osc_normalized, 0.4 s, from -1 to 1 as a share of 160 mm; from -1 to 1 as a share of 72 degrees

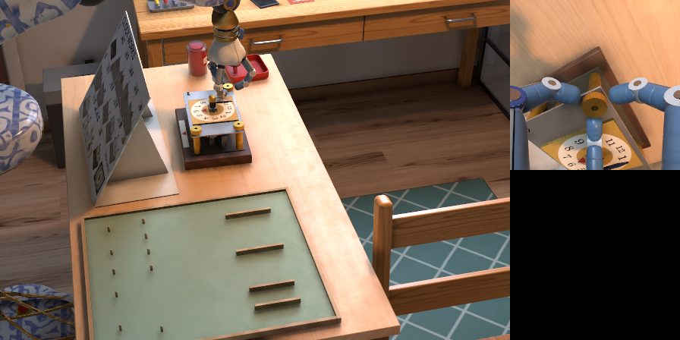R 680 150 84, -1 0 -100, 49 -87 0, 33, tips 0 -25 133, 22 12 132, -21 12 133. Base. Camera 420 -1661 1183, 14 79 -59, 98 -19 -2

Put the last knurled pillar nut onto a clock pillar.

[-0.074, 0.168, 0.321, 0.001, -0.001, 0.158, 0.53, 0.000, 0.000, 0.000, 0.000, 0.000, 0.000, 0.000, 0.000, 0.000, 0.000, 0.000, 0.000]
